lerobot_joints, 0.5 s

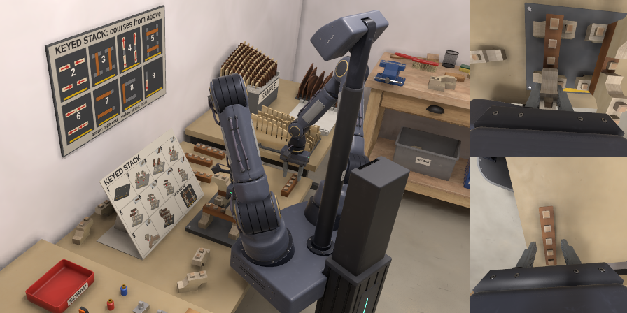R joints 20 33 3 117 -43 31 -95, 384 -307 60, 0 0 -100, 91 41 0, 50. L joints -34 31 -4 134 -31 29 84, 282 74 115, -1 0 -100, 42 -91 0, 29. Torso joints 534. Base. Camera -668 946 1105, 64 -57 -52, -63 -77 6
{"right_j1.pos": 20.1, "right_j2.pos": 32.6, "right_j3.pos": 2.5, "right_j4.pos": 117.0, "right_j5.pos": -42.9, "right_j6.pos": 31.2, "right_j7.pos": -94.9, "right_grip.pos": 46, "left_j1.pos": -33.9, "left_j2.pos": 31.1, "left_j3.pos": -4.0, "left_j4.pos": 133.6, "left_j5.pos": -31.4, "left_j6.pos": 29.4, "left_j7.pos": 84.3, "left_grip.pos": 26, "t1.pos": 534.3, "forward.pos": 0.0, "left.pos": 0.0, "turn_left.pos": 0.0}

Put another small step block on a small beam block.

{"right_j1.pos": 20.1, "right_j2.pos": 32.6, "right_j3.pos": 2.5, "right_j4.pos": 117.0, "right_j5.pos": -42.9, "right_j6.pos": 31.1, "right_j7.pos": -94.9, "right_grip.pos": 46, "left_j1.pos": -34.1, "left_j2.pos": 31.2, "left_j3.pos": -4.3, "left_j4.pos": 133.8, "left_j5.pos": -31.7, "left_j6.pos": 29.0, "left_j7.pos": 84.6, "left_grip.pos": 46, "t1.pos": 534.3, "forward.pos": 0.0, "left.pos": -0.1, "turn_left.pos": 0.0}
